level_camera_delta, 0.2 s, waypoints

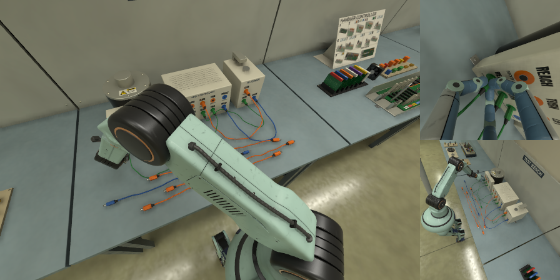R -384 608 444, -29 61 73, 69 -40 61, 6, tips 0 -13 145, 5 3 142, -13 7 145. Base. Head -22 55. Camera 670, 0 82 57, 100 0 0

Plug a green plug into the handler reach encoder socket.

R501501498500500500494t499509495i498499500m512492493
